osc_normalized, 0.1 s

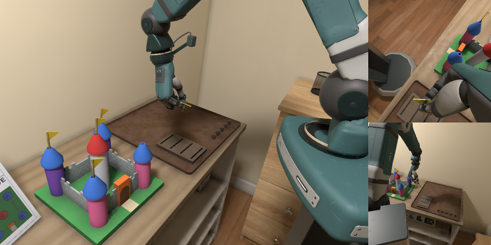R 385 -217 223, -55 -37 -74, 34 72 -61, 0, tips 15 39 125, 17 53 126, 6 44 69. Base. Camera 402 454 557, -4 -86 -51, -100 -1 9

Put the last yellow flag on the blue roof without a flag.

[0.078, 0.104, 0.016, 0.115, 0.065, 0.272, 1.00, 0.000, 0.000, 0.000, 0.000, 0.000, 0.000, 0.000, 0.000, 0.000, 0.000, 0.000, 0.000]
